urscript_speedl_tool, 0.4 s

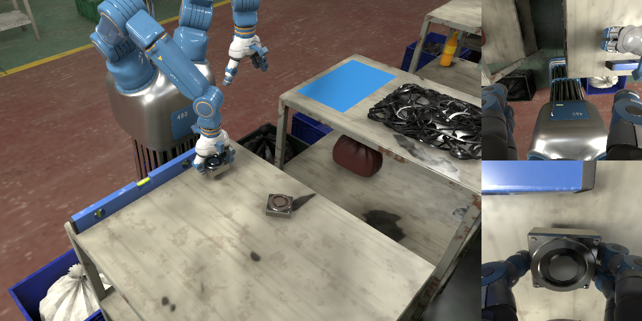R -83 788 925, 2 100 1, 76 -2 65, 64, tips 0 -43 116, 15 44 118, -15 44 118. L 12 566 1092, 0 100 0, -71 0 -70, 115, tips 0 72 116, 15 -71 117, -15 -71 117. Camera 832, 0 64 76, 100 0 0

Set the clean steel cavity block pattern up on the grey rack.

speedl(in_tool([0.008, -0.039, 0.017, 0.00, 0.00, -0.15]), a=5) # right
rq_move(145) # right
set_thumb([0.000, 0.000, 0.000]) # right
set_index([0.000, 0.000, 0.000]) # right
set_middle([0.000, 0.000, 0.000]) # right
speedl(in_tool([0.000, 0.000, 0.000, 0.00, 0.00, 0.00]), a=5) # left
rq_move(0) # left
set_thumb([0.000, 0.000, 0.000]) # left
set_index([0.000, 0.000, 0.000]) # left
set_middle([0.000, 0.000, 0.000]) # left
